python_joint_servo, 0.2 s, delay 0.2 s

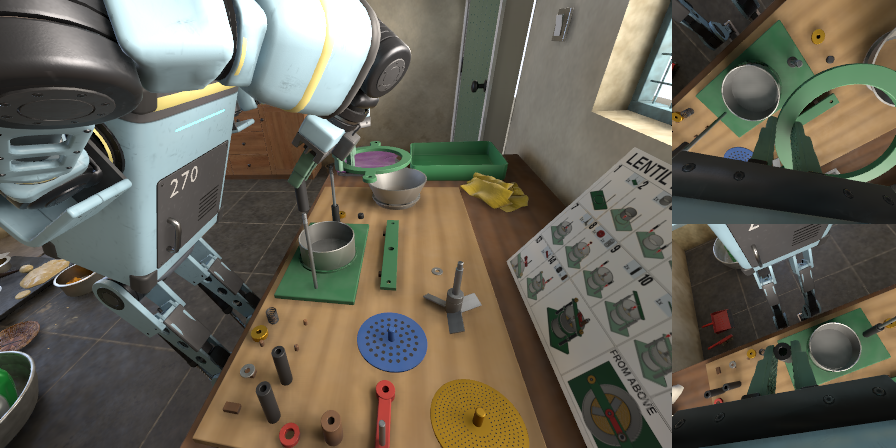R joints 142 28 -113 95 -31 94 68, 389 -113 1079, -60 11 -79, 17 98 0, 18. L joints 124 24 -85 108 -80 96 35, 431 62 1033, 0 0 -100, 76 65 0, 19. Torso joints 422. Base. Camera 555 -554 1265, -21 83 -52, 98 20 -9
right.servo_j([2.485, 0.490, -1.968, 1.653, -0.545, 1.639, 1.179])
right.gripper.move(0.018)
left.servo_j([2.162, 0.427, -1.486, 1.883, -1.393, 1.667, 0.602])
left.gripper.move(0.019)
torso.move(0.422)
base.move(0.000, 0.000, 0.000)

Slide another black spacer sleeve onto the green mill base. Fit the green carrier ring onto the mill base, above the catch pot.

right.servo_j([2.473, 0.489, -1.974, 1.657, -0.552, 1.633, 1.179])
right.gripper.move(0.000)
left.servo_j([2.165, 0.425, -1.486, 1.885, -1.395, 1.670, 0.604])
left.gripper.move(0.000)
